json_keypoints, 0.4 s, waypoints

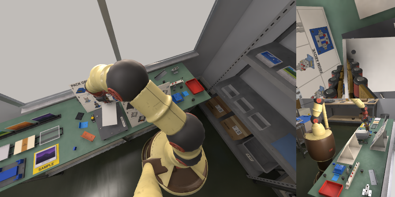R 472 462 186, 18 3 -98, -98 -2 -18, 5. Base. Camera 41 190 952, 47 -7 -88, -13 -99 1
{"arm": {"points": [450.9, 458.9, 304.1, 484.5, 462.5, 188.3, 459.8, 462.0, 183.8]}, "base": [0.0, 0.0, 0.000]}

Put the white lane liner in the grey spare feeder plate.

{"arm": {"points": [420.8, 481.0, 292.5, 454.0, 490.8, 177.2, 435.2, 485.6, 173.1]}, "base": [0.1, -0.1, 0.000]}
